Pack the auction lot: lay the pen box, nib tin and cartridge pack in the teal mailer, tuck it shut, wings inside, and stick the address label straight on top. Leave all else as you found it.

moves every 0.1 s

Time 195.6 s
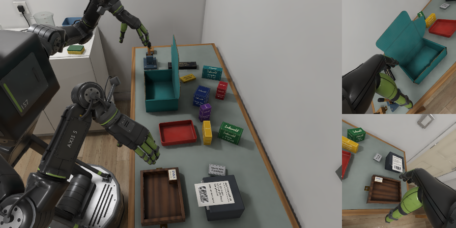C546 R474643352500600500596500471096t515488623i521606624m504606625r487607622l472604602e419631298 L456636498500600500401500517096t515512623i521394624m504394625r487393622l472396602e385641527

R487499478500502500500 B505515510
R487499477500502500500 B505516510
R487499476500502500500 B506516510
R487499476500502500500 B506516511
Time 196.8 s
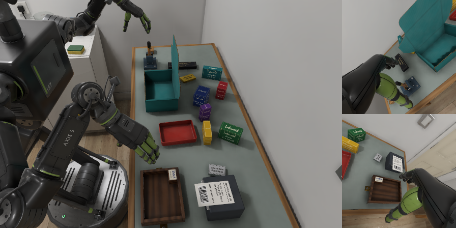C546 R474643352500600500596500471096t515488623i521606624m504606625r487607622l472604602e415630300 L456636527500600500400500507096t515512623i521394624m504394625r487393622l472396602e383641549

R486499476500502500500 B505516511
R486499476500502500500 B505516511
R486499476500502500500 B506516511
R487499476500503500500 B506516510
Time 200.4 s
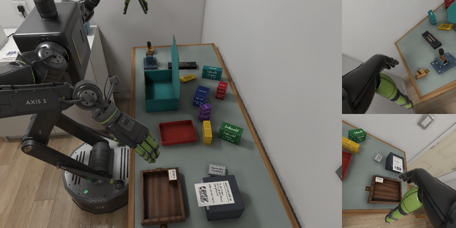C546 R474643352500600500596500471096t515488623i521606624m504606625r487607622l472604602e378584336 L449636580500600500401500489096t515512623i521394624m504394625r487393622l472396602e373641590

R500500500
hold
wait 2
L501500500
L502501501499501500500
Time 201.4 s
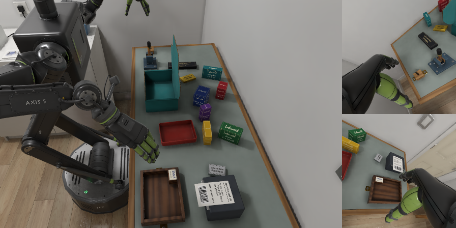C546 R474643352500600500596500471096t515488623i521606624m504606625r487607622l472604602e378584336 L451640581498600494400498497096t515512623i521394624m504394625r487393622l472396602e376644589

L514515501494509501500e514513495
L517518499494511501500e518514495
L521520497493514501500e522515494
L524521494493516500500e526515493
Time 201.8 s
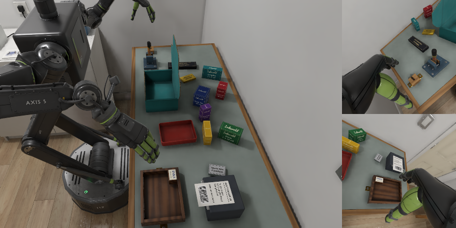C546 R474643352500600500596500471096t515488623i521606624m504606625r487607622l472604602e378584336 L459648580495599485401497516096t515512623i521394624m504394625r487393622l472396602e384650587

L528521490493518499500e529514491
L532522485493520498500e533512490
L535520481494521497500e535509490
L537519476495523497500e539507489
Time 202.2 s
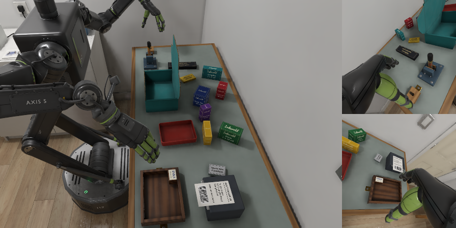C546 R474643352500600500596500471096t515488623i521606624m504606625r487607622l472604602e378584336 L474657572491597478411502546096t515512623i521394624m504394625r487393622l472396602e398655583

L538515472496524496500
L539512469497524495500
L538509467499524494500e541494486
L537506466500524494500e540489486
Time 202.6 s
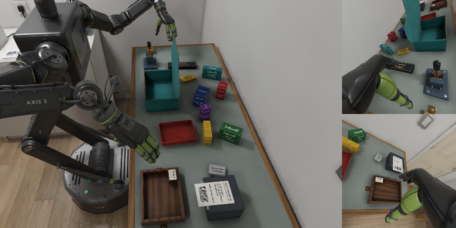C546 R475643352500600500596500471096t515488623i521606624m504606625r487607622l472604602e378584336 L490663558489597478435509575096t515512623i521394624m504394625r487393622l472396602e417654577

L535502467501523493500e539486486
L531499469502522493500e537484487
L528497471504521493500e534481487
L525495475505519494500e531479487
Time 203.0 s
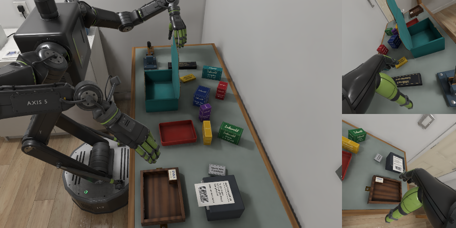C546 R475643352500600500596500471096t515488623i521606624m504606625r487607622l472604602e378584336 L504663545491599486465510593096t515512623i521394624m504394625r487393622l472396602e433647571

L522493478505517494500e527477488
L518492482505515494500
L515491487505512495500e519480490
L513492490505510496500
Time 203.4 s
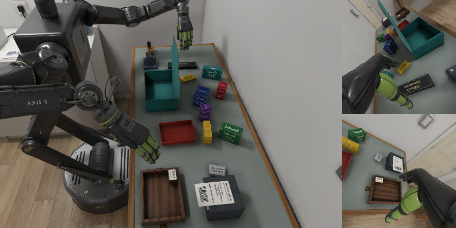C546 R475644352500600500596500471096t515488623i521606624m504606625r487607622l472604602e378584336 L513660538496600495486504599096t515512623i521394624m504394625r487393622l472396602e444637565

L510492494504508496500e512483494
L507494496503506497500
L504495498502504498500
hold
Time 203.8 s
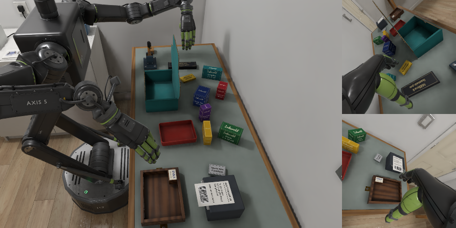C546 R475643352500600500596500471096t515488623i521606624m504606625r487607622l472604602e378584336 L516658536500600500494500600096t515512623i521394624m504394625r487393622l472396602e448632563

L500498500500501499500
hold
L499499500500500500500
hold
L498500501t500498500i500501500r500502500l500501501
L498504501t500493502i500504501m500502500
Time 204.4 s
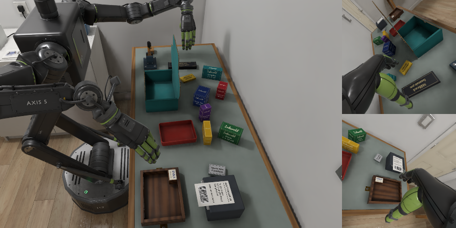C546 R475643352500600500596500471096t515488623i521606624m504606625r487607622l472604602e378584336 L516658536500600500495500600096t515512623i521395624m504394625r487394622l472396602e449632562

L499511500t500495501i500505501m500505500r500505500l500503502
L499521499t500496501i500505501r500505500
L499529499t500495500i500506500m500511500r500511500l500508504
L498533499i500505500m500505500r500505500l500504502
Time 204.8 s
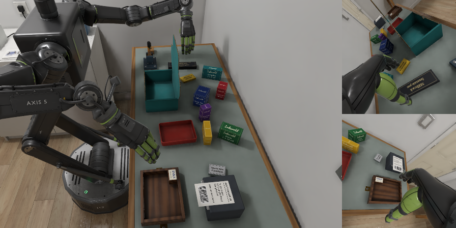C546 R475643352500600500596500471096t515488623i521606624m504606625r487607622l472604602e378584336 L516666536500600500495500600089t515505625i521402626m504400625r488401622l472400605e447636562

L498533499t500490500i500510500m500511500r500510500l501509504
L499528499t500492501i500504501m500501500r500505500l501504502e496509499
L500522500t499500500i500501500m500501500r500501500l500502501
L499515501t500497500i500503500m500505500r500503500l500504501
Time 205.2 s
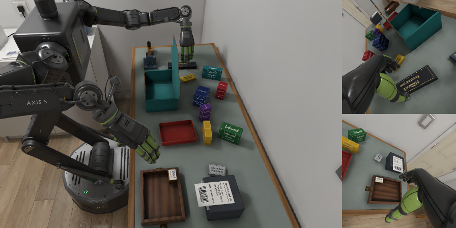C546 R475643352500600500596500471096t515488623i521606624m504606625r487607622l472604602e378584336 L516679535500600500495500600075t515497625i521408626m504406625r488409622l473407608e446640561

L499508500t500499499i500502499m500505500l500503501
L499503500i500503500m500505500r500504500
Li500499500m500501500
L499499501t500486500i500508500m500505500
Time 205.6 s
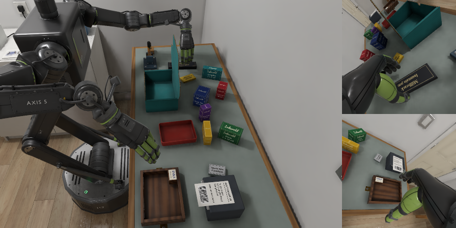C546 R475643352500600500596500471096t515488623i521606624m504606625r487607622l472604602e378584336 L516682535500600500495500600069t515496624i521411626m504412625r488412622l473410609e446641561

Lt500496500i500501500m500501500
Lt500501500i500501500
Lt500506500
L498498501
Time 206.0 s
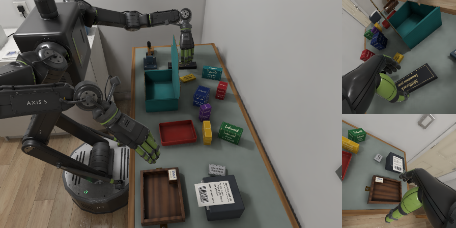C546 R475643352500600500596500471096t515488623i521606624m504606625r487607622l472604602e378584336 L516682535500600500495500600065t515493624i521413626m504413625r488412622l473410609e446641561

L498497501
hold
L499499501
hold
hold
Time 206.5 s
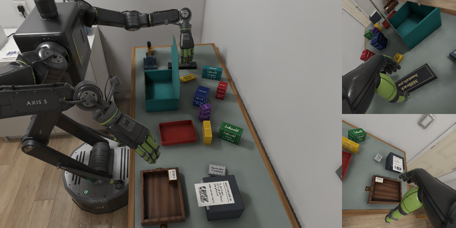C546 R475643352500600500596500471096t515488623i521606624m504606625r487607622l472604602e378584336 L516682535500600500495500600066t515493625i521413626m504413625r488412622l473410609e445641561

L499502500
L499505500
L499512500
L499518501
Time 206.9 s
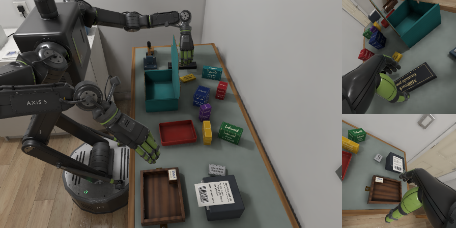C546 R475643352500600500596500471096t515488623i521606624m504606625r487607622l472604602e378584336 L516686535500600500495500600066t515493625i521413626m504413625r488412622l473410609e445642561

L499520501
L499518501
L499513500
L499508500
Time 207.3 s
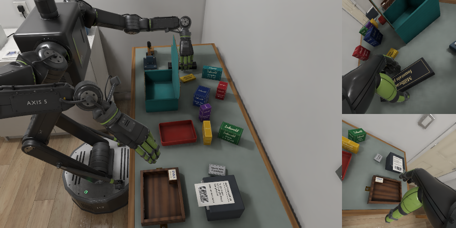C546 R475643352500600500596500471096t515488623i521606624m504606625r487607622l472604602e378584336 L516693535500600500495500600066t515493625i521413626m504413625r488412622l473410609e445645559

L499504501
L499501501
hold
Lt500495500i500504500m500505500r500505500l500505500
hold
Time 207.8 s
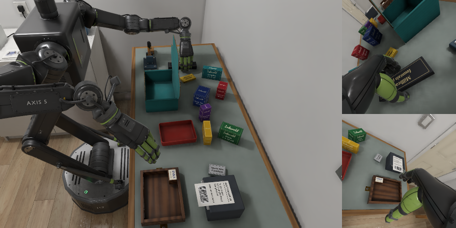C546 R475643352500600500596500471096t515488623i521606624m504606625r487607622l472604602e378584336 L516694535500600500495500600064t515493625i521414626m504414625r488413622l473412609e445645559

Li500504500m500505500r500505500l500505500
Lt500496500i500504500m500505500r500505500l500505500
Lt500496500i500505500m500505500r500505500l500505500
Lt500496500m500505500r500505500l500505500
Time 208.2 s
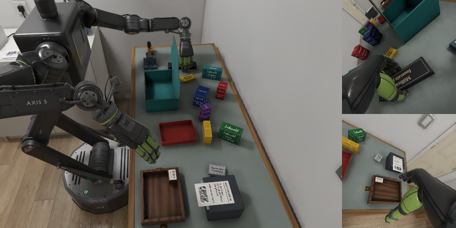C546 R475643352500600500596500471096t515488623i521606624m504606625r487607622l472604602e378584336 L516694535500600500495500600052t515487625i521419626m504421625r488420622l473419609e445645559

Lt500496500i500505500m500505500r500505500l500505500
Lt500496500i500505500m500505500r500505500l500505500
Lt500501500i500506500m500505500r500505500l500505500
Lt500501500i500506500m500500499r500505500l500505500
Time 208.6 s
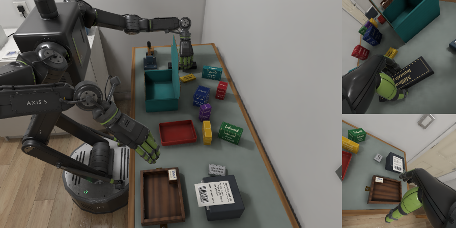C546 R475643352500600500596500471096t515488623i521606624m504606625r487607622l472604602e378584336 L516694535500600500495500600046t515486625i521425626m504425626r488425622l473425609e445645559

Lt500495499i500502499m500501499r500501500
Lt500486498i500503499m500502499r500501500
Lt501479497i500506499m500504500r500501500
Li500508499m500505499r500502499
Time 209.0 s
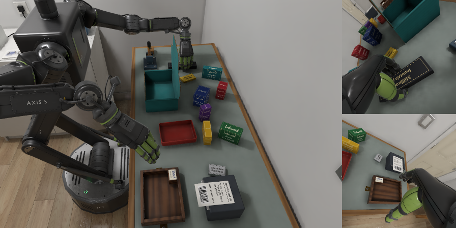C546 R475643352500600500596500471096t515488623i521606624m504606625r487607622l472604602e378584336 L516694535500600500495500600044t516484624i521425625m504425625r487426622l473429609e445645559

Lt500482497i500510498m500507499r500503499l500501500
L499497501i500511498
L499491502
L499482503l500501500
